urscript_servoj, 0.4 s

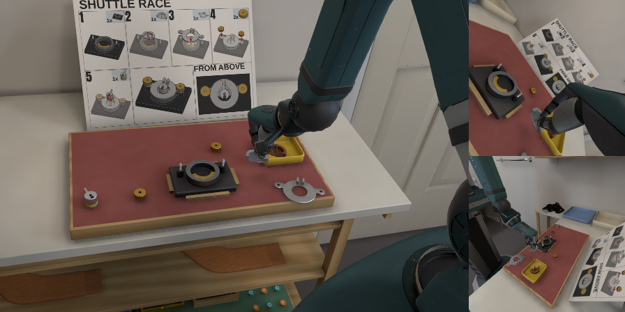R joints 13 41 127 -33 -10, 550 -103 103, 12 -13 -98, 99 -9 13, 0, tips 15 41 124, 17 56 126, 6 44 68. Torso joints 716. Base. Camera -46 398 689, 63 -47 -62, -53 -84 9
servoj([0.2254, 0.7085, 2.2196, -0.5743, -0.1710])
rq_move(255)
set_thumb([0.015, 0.041, 0.124])
set_index([0.017, 0.056, 0.126])
set_middle([0.006, 0.044, 0.068])
set_torso([0.716])
set_base([0.000, 0.000, 0.0000])

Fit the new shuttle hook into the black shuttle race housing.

servoj([0.1526, 0.6871, 2.2013, -0.5336, -0.1703])
rq_move(253)
set_thumb([0.016, 0.045, 0.123])
set_index([0.017, 0.052, 0.124])
set_middle([0.006, 0.044, 0.067])
